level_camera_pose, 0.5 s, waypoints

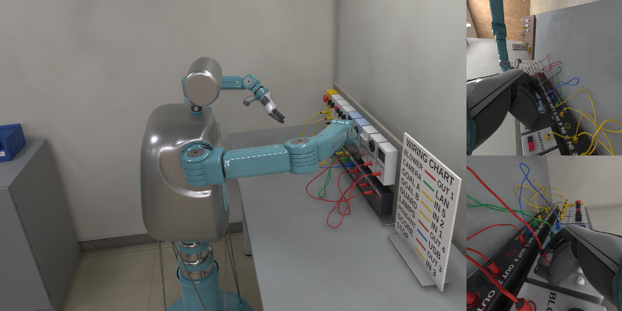R 411 741 1436, 60 80 6, -10 0 99, 2, tips 19 35 106, 18 58 107, 6 45 62. L 160 693 1729, 66 75 6, -9 0 100, 11, tips 17 -28 107, 17 -66 108, 6 -43 75. Base. Camera 921, -4 44 90, 100 9 0
R603685609560580506490500599002t500500500i500500500m500500500 L540673682566575506491500600011t500500500i500500500m500500500 B500500500

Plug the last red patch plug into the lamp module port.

R606685608560580506490500600000t501515491i503486492m500499500 Lt500501500i500500501
